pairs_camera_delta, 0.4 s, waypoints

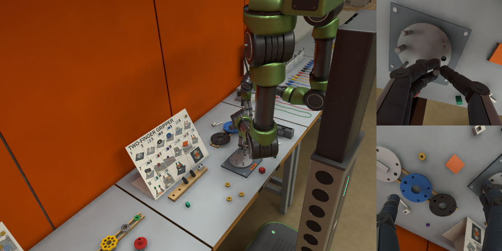R 327 -85 1666, 10 82 56, 9 55 -83, 126, tips 0 -75 146, 12 74 147, -12 74 147. L 302 115 1560, 9 83 55, 47 -52 71, 1, tips 0 9 145, 12 -9 147, -12 -9 147. Base. Camera 1883, -10 -82 -56

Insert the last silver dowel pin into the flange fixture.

R: position x=+0 y=+0 z=+0 thumb thumb_x=+0 thumb_y=+0 thumb_z=+0 index index_x=+0 index_y=+0 index_z=+0 middle middle_x=+0 middle_y=+0 middle_z=+0 | L: position x=+9 y=+1 z=+14 rotation rx=+0.4 ry=+1.4 rz=+0.6 grip=-1 thumb thumb_x=+0 thumb_y=-3 thumb_z=-1 index index_x=+0 index_y=+3 index_z=-1 middle middle_x=+0 middle_y=+3 middle_z=+0
